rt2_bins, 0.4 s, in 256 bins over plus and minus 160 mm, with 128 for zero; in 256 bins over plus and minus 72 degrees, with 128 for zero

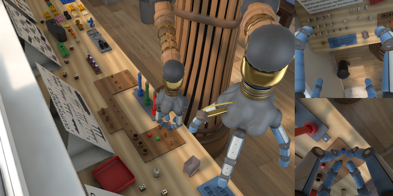R 566 78 64, 0 0 -100, 56 83 0, 26, tips 0 -23 179, 23 0 178, 0 23 179, -23 0 179. L 849 360 440, 0 0 -100, 0 -100 0, 195, tips 0 110 179, 110 0 179, 0 -110 179, -110 0 179. Camera 1302 361 1020, -61 -33 -72, -45 89 -2

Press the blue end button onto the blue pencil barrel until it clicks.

0 128 128 126 128 128 128 220 128 128 128 128 128 128 128 128 128 128 128 128 128 128 128 128 128 128 0 128 128 128 128 128 128 128 128 128 128 128 128
